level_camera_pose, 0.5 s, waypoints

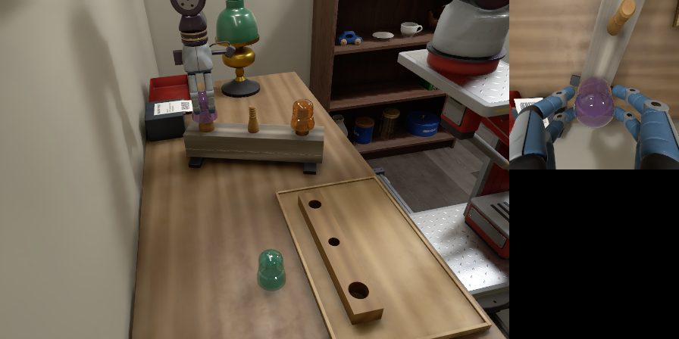R -148 406 853, 0 100 0, 17 0 -99, 54, tips 19 -35 147, 18 35 147, -18 35 146, -18 -35 147. Base. Camera 566, -3 59 81, 100 5 0
R463601463500600500517500401054t500500500i500500500m500500500r500500500 B500500500

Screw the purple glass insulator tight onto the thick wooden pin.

R463601463500600500595500468042t500508500i500492500m500494501r500508500
